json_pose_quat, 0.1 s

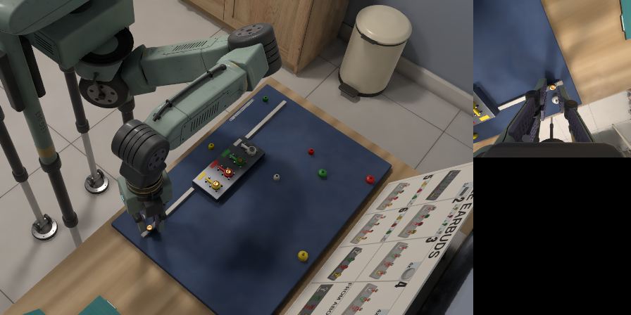R 545 -203 50, 0 0 -100, -44 -90 0, 18. Base. Camera 932 -541 1006, -30 49 -82, 78 62 8
{"arm": {"position": [0.545, -0.203, 0.050], "rotation": [0.000, 0.974, -0.226, 0.002], "gripper": 0.018}, "base": [0.000, 0.000, 0.000]}

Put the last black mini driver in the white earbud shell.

{"arm": {"position": [0.545, -0.203, 0.048]}}
